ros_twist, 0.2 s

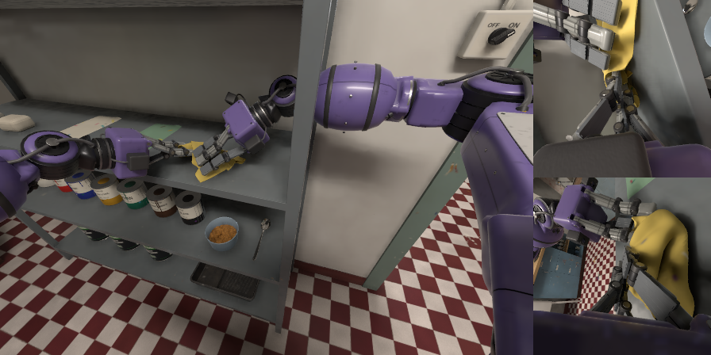R 647 -103 959, 24 80 -55, 35 -60 -72, 0. L 729 -77 951, 29 -89 -36, -11 34 -93, 0. Camera 214 -42 1231, 68 -38 -62, -48 -87 0

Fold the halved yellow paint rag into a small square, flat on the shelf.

right_twist: {linear: {x: 0.001, y: 0.000, z: -0.013}, angular: {x: 0.00, y: 0.00, z: 0.00}}
right_gripper: {position: 0.000}
left_twist: {linear: {x: 0.000, y: 0.000, z: 0.000}, angular: {x: 0.00, y: 0.00, z: 0.00}}
left_gripper: {position: 0.000}
